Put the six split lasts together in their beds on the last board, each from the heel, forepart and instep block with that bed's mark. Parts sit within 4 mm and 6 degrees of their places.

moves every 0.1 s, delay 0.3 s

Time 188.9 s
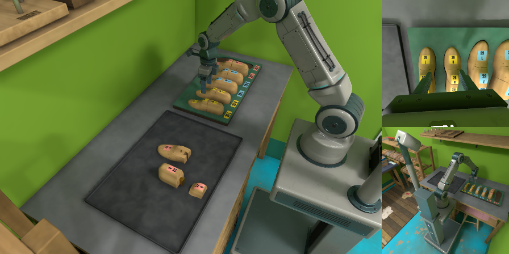C545 R519684489498600498536503593067e562563436

R483498444500479500500
R483500445499479500500
R483500445499479500500
R484500446500479500500
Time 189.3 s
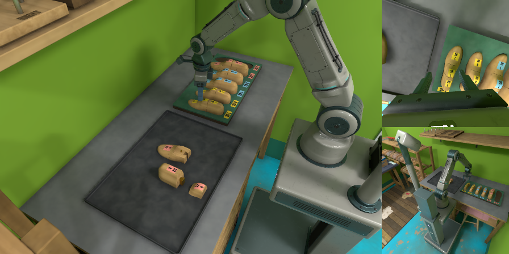C545 R512678468499600498508503600067e564557425

R484500446500479500500
R482499445500479500500
R481498445500479500500
R481499445499479500500
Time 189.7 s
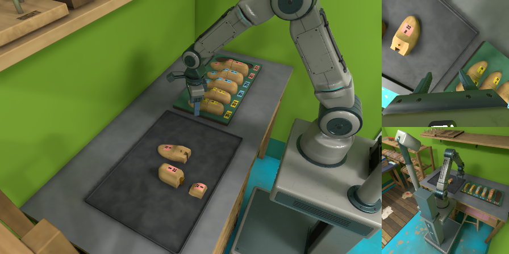C545 R505678445500600497477503597067e564555417

R483500446499480500500
R483501447500480500500
R484501446500479500500
R483503446500479500500e487508480
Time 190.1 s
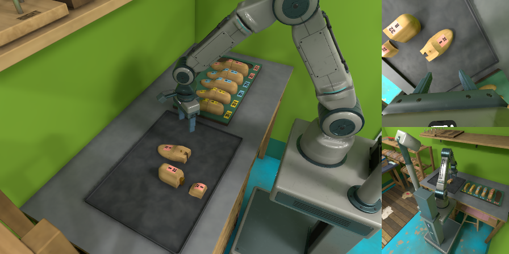C545 R497678422501600497449503586067e561555410

R483506448500480500500e485510480
R486511456500483500500e484512484
R490516468499488500500
R495517482499493500500
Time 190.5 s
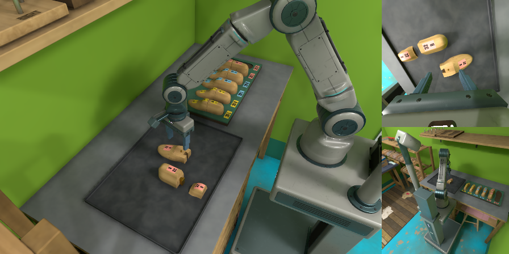C545 R490679400502600498426503567067e557557403

R498515491500496500500
R499511496
R500508498
hold
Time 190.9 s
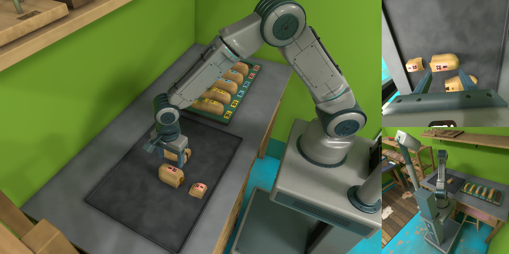C545 R485684386503600498414504552067e550562398

hold
hold
hold
R499501500500500500540
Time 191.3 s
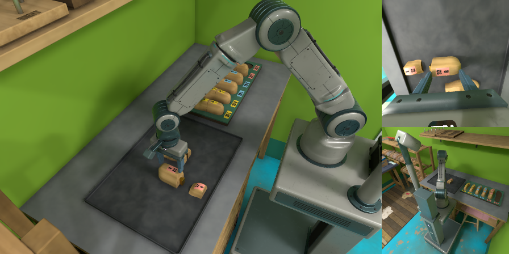C545 R485688385503600498414503550067e548564397

R499503499500500500540
R499506498499500501532
R499510498
R499519499
R499527499
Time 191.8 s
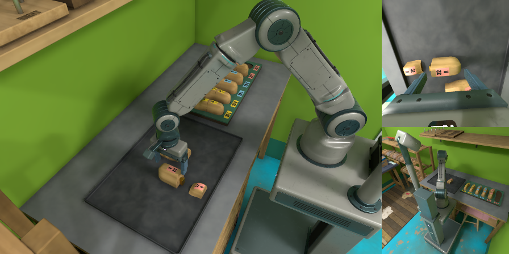C545 R485688385503600498414503550107e548564397

R500526499
R501520500
R501513501
R499509501
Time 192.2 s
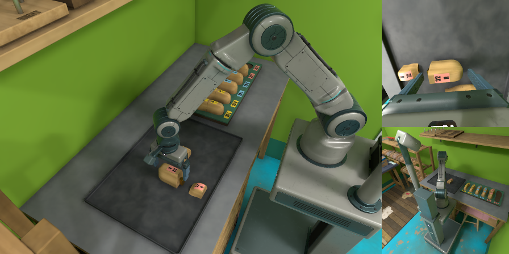C545 R484696384502600497414503550110e544568397

R499506500
R500504500
hold
hold
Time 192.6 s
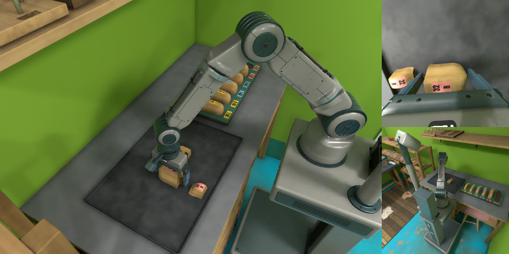C545 R484702384502600497414503550110e541571396

hold
R500500500500500500486
hold
hold
hold
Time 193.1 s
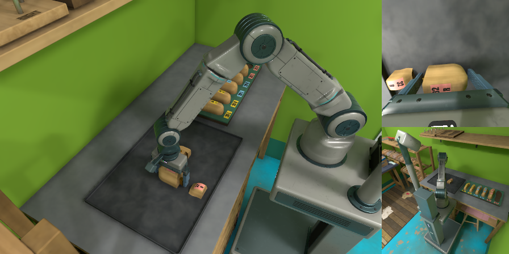C545 R484703384502600497414503550110e541572396

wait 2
R501491501
R502480503500501500500
R506467511500506500500
R510461521500511500500
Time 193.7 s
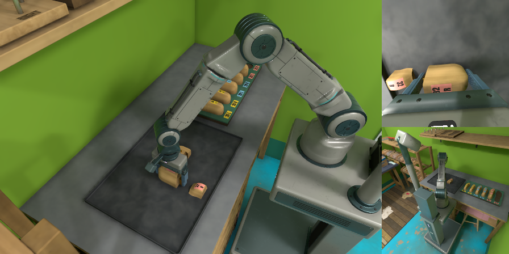C545 R484703384502600497414503550098e541572396

R516464533500516500500
R521472543500520500500
R524484548500523499500
R524492549500524499500
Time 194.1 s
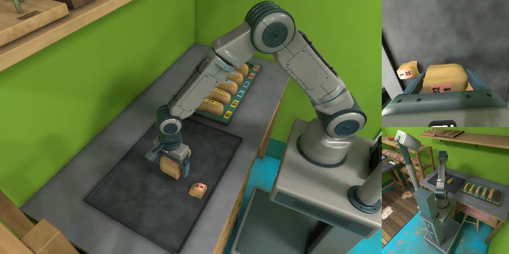C545 R486692388502600497418503557098e548564398

R524497550500525500500
R525497550500525500500
R525496551500524500500
R524497551500524500500
